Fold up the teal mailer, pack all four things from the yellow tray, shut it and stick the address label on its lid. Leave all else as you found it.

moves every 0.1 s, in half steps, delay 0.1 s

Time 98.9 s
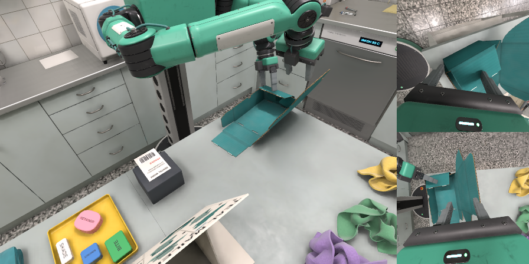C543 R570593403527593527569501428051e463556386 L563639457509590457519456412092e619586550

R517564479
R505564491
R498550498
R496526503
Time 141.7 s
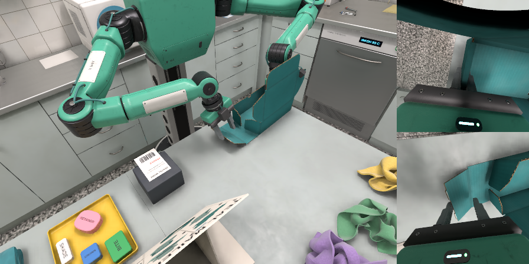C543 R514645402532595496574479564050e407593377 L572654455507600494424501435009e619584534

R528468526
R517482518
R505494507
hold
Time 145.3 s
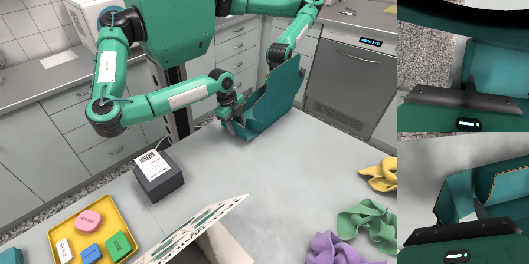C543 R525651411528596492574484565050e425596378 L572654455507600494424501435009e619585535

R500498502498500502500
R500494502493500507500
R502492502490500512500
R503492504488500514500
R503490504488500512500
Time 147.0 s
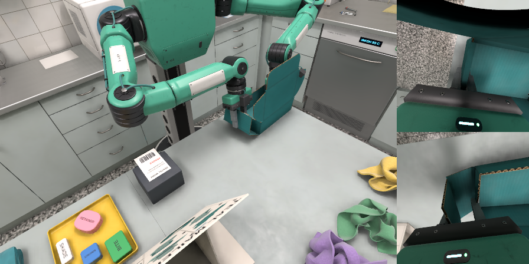C543 R527646413509597476575509565039e442589379 L572654455507600494424501435009e619585535

R517486518528498485500
R520484521530498485512
R522482523530498487500
R522482525530498487524
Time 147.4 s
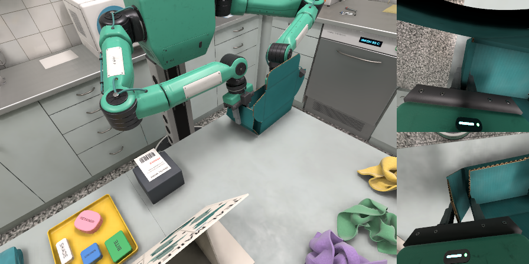C543 R530642416518598494575490565041e437592379 L572654455507600494424501435009e619585534

R522482525530496485500
R520484521532496483511
R517482520532496483500
R513482518530494483510
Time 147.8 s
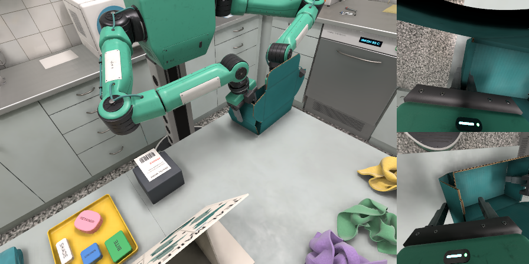C543 R535638421528595517571468562077e433596379 L572654455507600494424501435009e619585534

R512482514527496479500
R510484511524500476507
R505482507521500476500
R503484504517500479500
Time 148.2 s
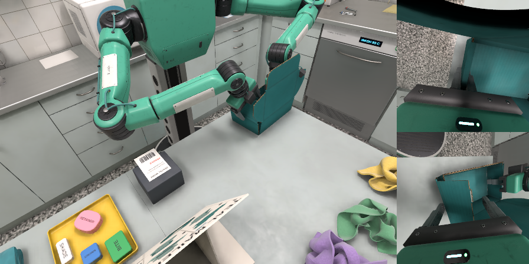C543 R538635424541584536563446555094e427603380 L572654455507600494424501435009e619585534

R502490502510500486500
R498496502505500495500
hold
hold
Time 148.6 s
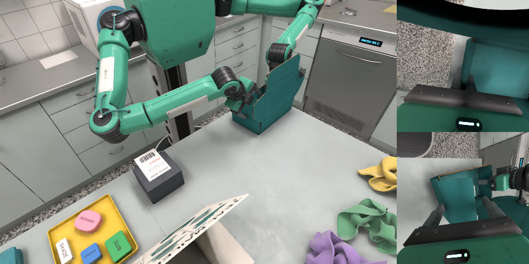C543 R539633424549576542558435550094e422607381 L572654455507600494424501435009e619585534

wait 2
R500500502
hold
R498500502
hold
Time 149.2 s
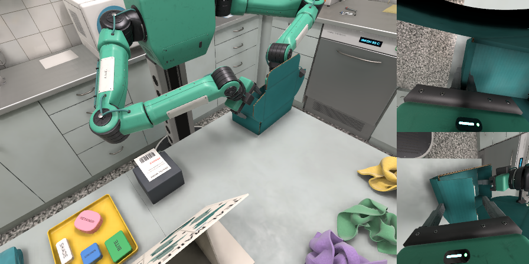C543 R539633425549576543558436550094e423607381 L572654455507600494424501435009e619585534

hold
hold
R497496496507500491500
R495492495516500483500
R491492493517500481500
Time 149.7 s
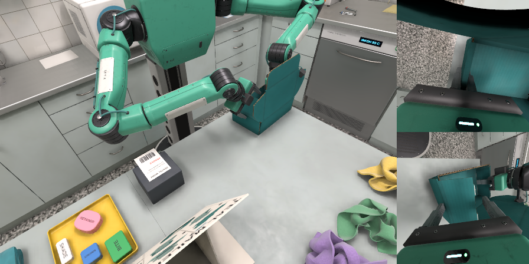C543 R538632424552573545555432548094e421608382 L572654455507600494424501435009e619585534

R493492493517500479497
R493494495519500479500
R493496493519500479497
R491498491517500479500
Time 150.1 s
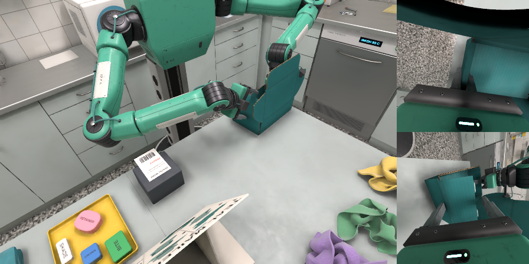C543 R537631423561558554544418538088e413615385 L572654455507600494424501435009e619585534

R491500493515500481489
R491504495512500488500
R493506497507500493491
R495508497502500498500
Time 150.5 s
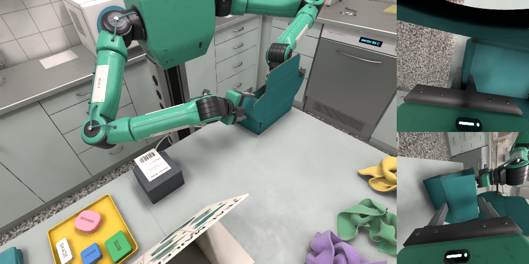C543 R535632421567545559534411529069e407621389 L572654455507600494424501435009e619585535

R498508498498500502500
R500508502493500507500
R501504506490500512500
R503502506486500516500
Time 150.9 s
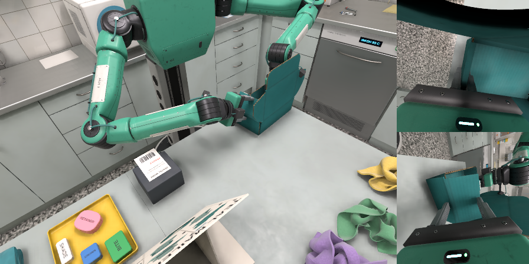C543 R535633421566549557537413532068e406621389 L572654455507600494424501435009e619585534

R503504506484500517500
R505504507481500521500
R505506507480500526500
R505506507478498526500
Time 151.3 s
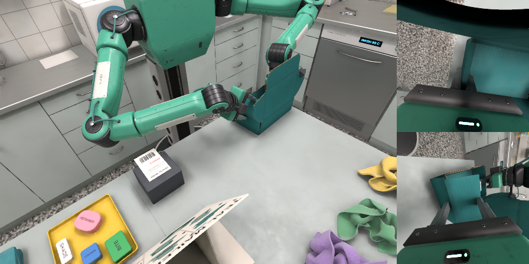C543 R536634422557565550549424542068e412615385 L572654455507600494424501435009e619585534

R505508505476498526500
R505510505476500526500
R505514505476500526500
R503518506478500526500
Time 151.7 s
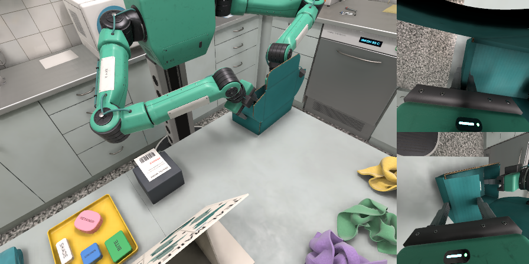C543 R538637423543582537562443554068e423606381 L572654455507600494424502435009e619585534

R503518504478500526497
R500520502477500524506
R500522500477500524504
R498526500483500519500
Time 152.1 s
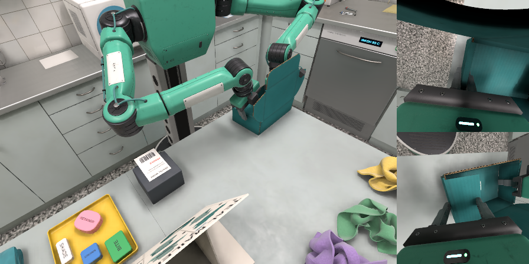C543 R538641423525594522571466562061e436599381 L572654455507600494424502435009e619585534

R498530500490500512504
R496528499492500511490
R496530499492500511490
R496528501493498509500
